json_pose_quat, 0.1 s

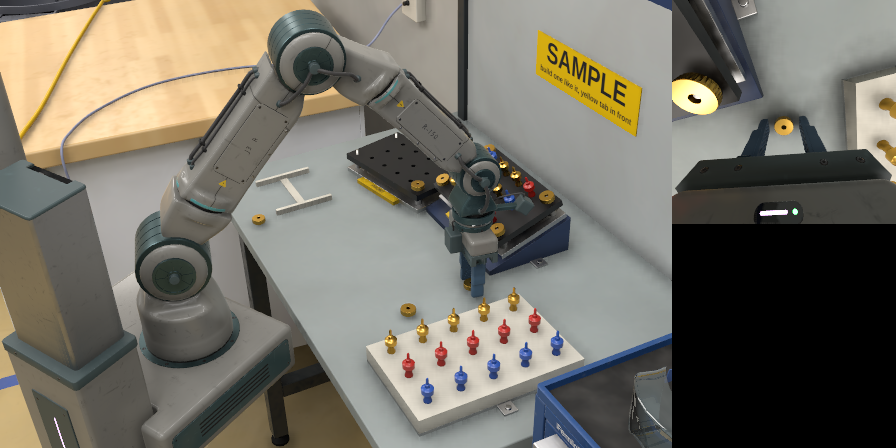R 434 -315 816, -1 0 -100, -64 -77 0, 42. Base. Camera -667 -939 1782, 64 53 -55, 60 -80 -7
{"arm": {"position": [0.434, -0.315, 0.816], "rotation": [0.001, -0.940, 0.340, 0.003], "gripper": 0.042}, "base": [0.000, 0.000, 0.000]}

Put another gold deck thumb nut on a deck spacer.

{"arm": {"gripper": 0.002}}
